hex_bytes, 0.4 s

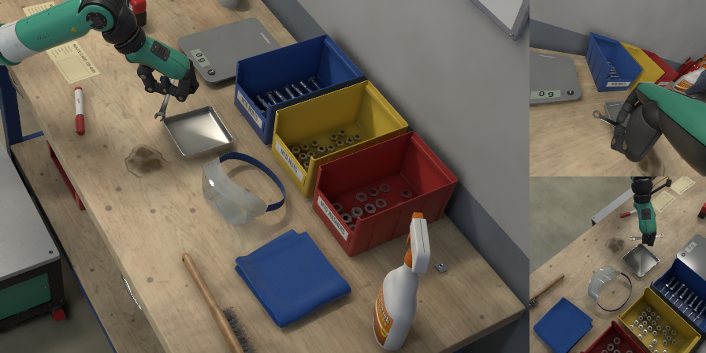R -64 1308 1365, 2 100 9, 97 0 -22, 0, tips 24 45 133, 27 70 135, 9 54 86. Camera 1378, 8 75 66, 99 -11 0

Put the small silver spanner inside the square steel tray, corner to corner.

80E9237CA87486449BFFF800800800800800800800800800
